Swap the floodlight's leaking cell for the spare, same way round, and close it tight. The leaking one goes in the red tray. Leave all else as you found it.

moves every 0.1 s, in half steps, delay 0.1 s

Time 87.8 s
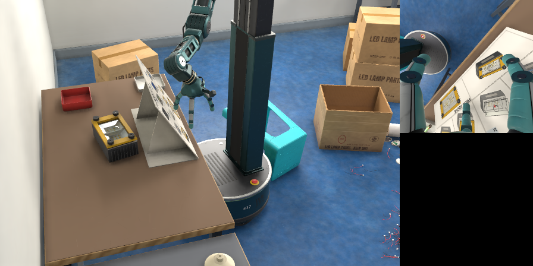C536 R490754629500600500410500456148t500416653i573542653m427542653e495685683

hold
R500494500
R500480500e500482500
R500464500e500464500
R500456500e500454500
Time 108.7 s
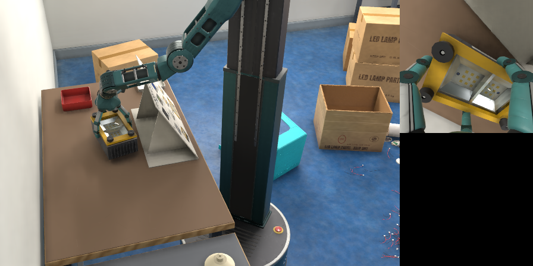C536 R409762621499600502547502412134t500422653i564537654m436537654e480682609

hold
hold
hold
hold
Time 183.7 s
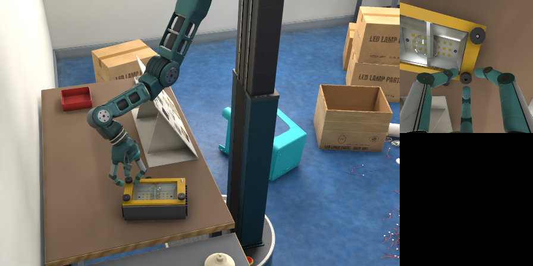C536 R438757536500600501406500533040t500472653i524514652m475514652e467684586

R499502502497516500500
hold
R500500500500500500500
R500500500
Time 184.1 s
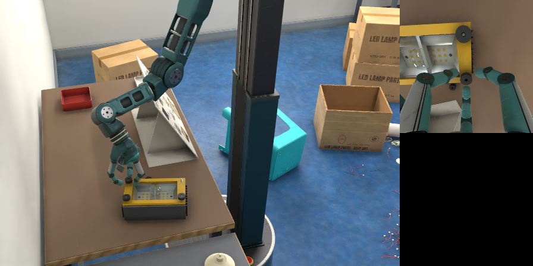C536 R438758536500600500414500551040t500472653i524514652m475514652e470687589

R500500500
Rt500503500i499499500m502499500
Rt500505500i496498500m504498500
Rt500505500m504498500
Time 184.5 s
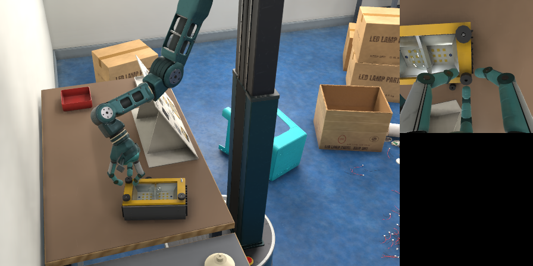C536 R438758536500600500414500551037t500474653i524514652m476514652e469686589

Rt500505500i496498500m504498500
Rt500505500i496498500m504497500
Rt500505500i496498500m504497500
Rt500503500i496498500m504497500
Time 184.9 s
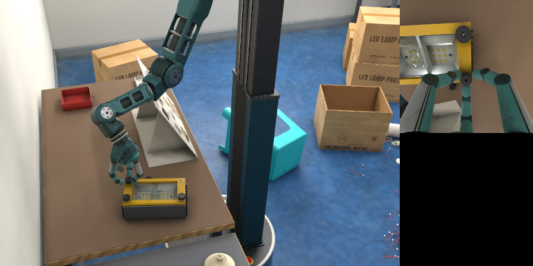C536 R438758536500600500414500551026t500480653i519511652m481511653e469686589

Rt500500499i496498500m504497500
R499500502500498500500i496498500m501500500
R499500502500482500500t500505498i496498498m505497498
R500500500500462500500t500514495i488493493m514492492
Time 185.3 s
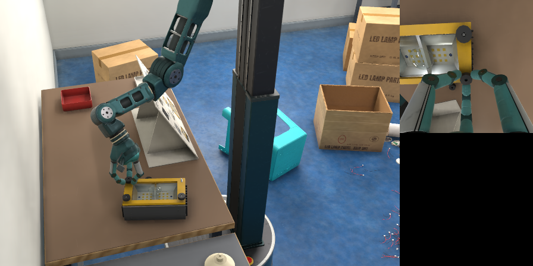C536 R438758536500600500413500550022t500480653i516509653m483510653e469686589

R500500500500432500500t500517493i484490490m518490490
R500498500500406500500
R498498499500392500500t500516492i484490490m517489489
R498498499500388500500t500518491i481489488m520488488
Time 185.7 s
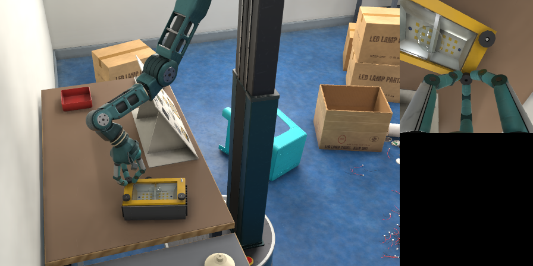C536 R438758536500600500400500498019t500482652i515509652m484509652e465681582

R498496499502388501500t500519490i479488487m522487486
R498496499502388501500t500520490i478487486m522486486
R498498499502388501500
R498498499500390500500
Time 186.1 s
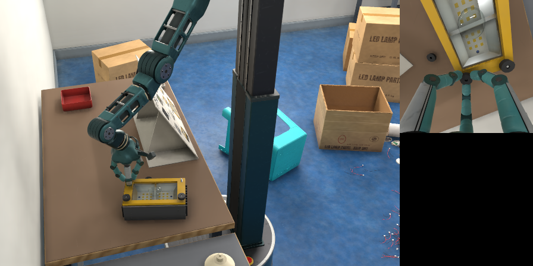C536 R438758536500600500433500426018t500482652i515509652m485509652e462672571

R498498499500388500500
R498498499499388502500
R498498499499388502500
R498498499500390503500
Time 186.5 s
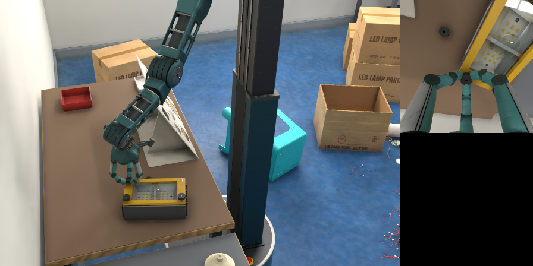C536 R438758536501600499507499400018t500482652i515509652m485509652e470676570

R498498499500388503500
R498498499499388502500
R498498499500390500500
R500498500500390500500i478486485m522486486
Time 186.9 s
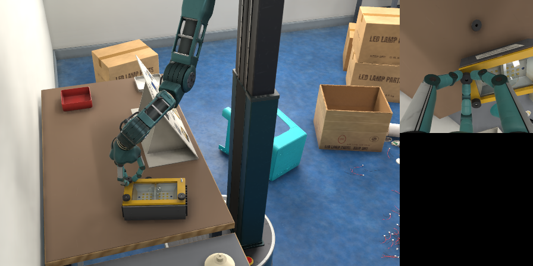C536 R438758536501600500577499436018t500483652i515509652m485509652e480686580

R500498500499388502500
R500498500499388502500i478486485m522486486
R500498500499390502500i478486485m522486486
R500498500499390502500i478486485
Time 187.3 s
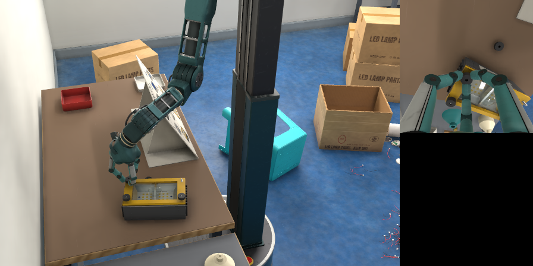C536 R438757536500600501599500511018t500483652i515509652m485509652e487693593

R500500500499404502500i478486485m522486485
R500500500499424502500i478486485m522486486
R497500500498456499500i478485485m522486486
R497500500498482499500t500517492i480487487m520488488
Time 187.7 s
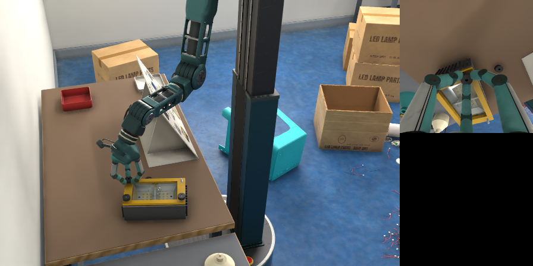C536 R438757536499600500574500567018t500483652i515509652m485509652e489695601

R498500499500496500500t500513494i484489491m516490491
Rt500515493i482488489m518489489
Rt500513494i484489491m516490491
R500500500500504500500t500505498i494496497m506496497
R500500500500506500500t500499500i500500499m499500500
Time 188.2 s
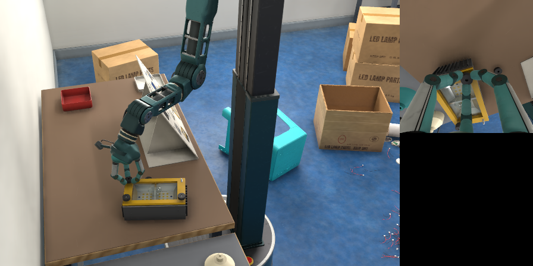C536 R438757536500600500572500570018t500483652i516509652m485509652e489695602

R500500500500520500500t500499500i501500500
R500500500501540498500t500498500i501501500m499501500
R500498500501568498500t500498500i501501500m499501500
R500496500503592500500t500495500i504502500m496502500
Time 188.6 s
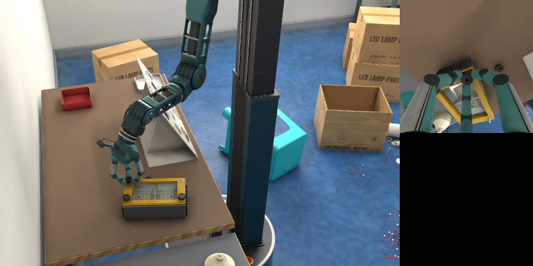C536 R438757536500600499581500558023t500481653i518510652m483510653e489695601

R500496500502606501500t500492500i507504500m493504500
R500498500502610501500
R500500500500610500500i503502500
R498500499500612500500
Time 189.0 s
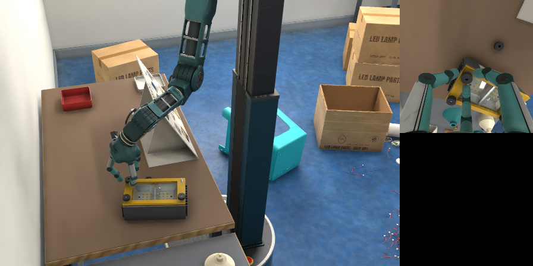C536 R438757536500600500600500491037t500473653i523513652m477513653e486693592

R500500500503612500500t500499500
R500500500501612498500
R500500500501610498500
R500500500501610498500
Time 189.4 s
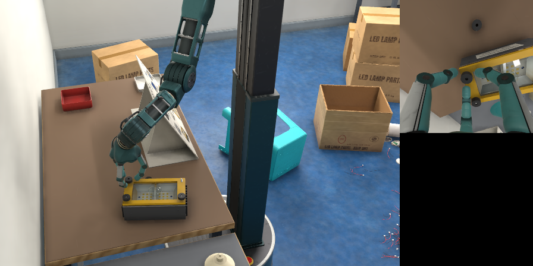C536 R438757536500600499562500422040t500472653i524514652m475514653e480685579

R500498500501610498500
R499498502501610498500
R499498502500612500500
R499500502500612500500
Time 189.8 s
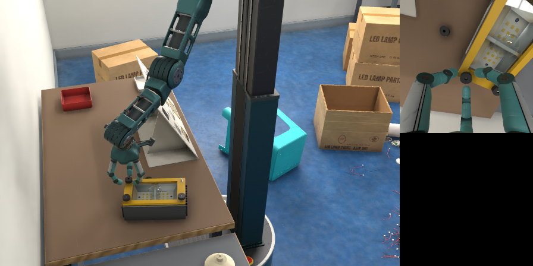C536 R438757535500600500488500401040t500472653i524514652m475514653e469675570

R499500502498610499500
R497498500498610499500
R499500502498612499500
R500500500498612499500
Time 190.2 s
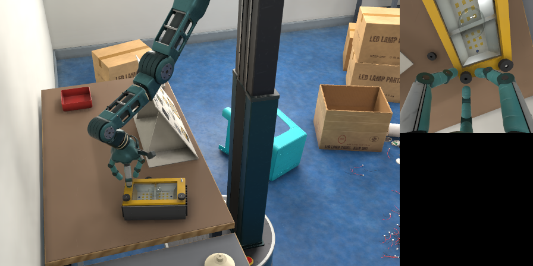C536 R438757536499600500420500440040t500472653i524514652m475514653e462673572

R502502501498610499500
R500502503500608500500
R500502503500596500500
R500504500499578502500
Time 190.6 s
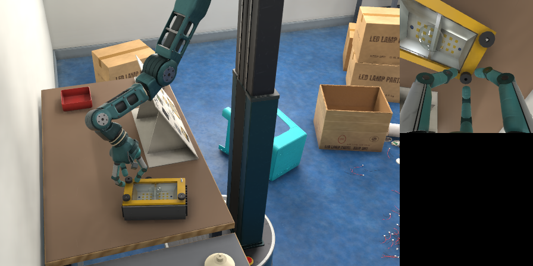C536 R438757536500600501401500515040t500472653i524514652m475514653e465682583

R500506500497548500500
hold
R500500500500504500500
hold
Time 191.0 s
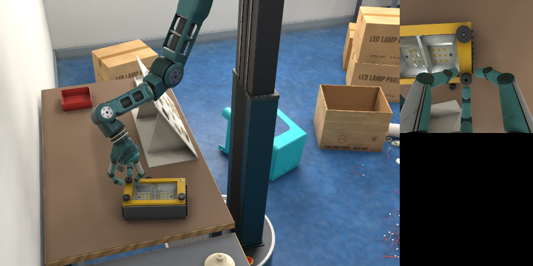C536 R438758536500600500414500551040t500472653i524514652m475514653e469686589

R500500500
Rt500502500i499499500m502499500
Rt500506500i496498500m505497500
hold
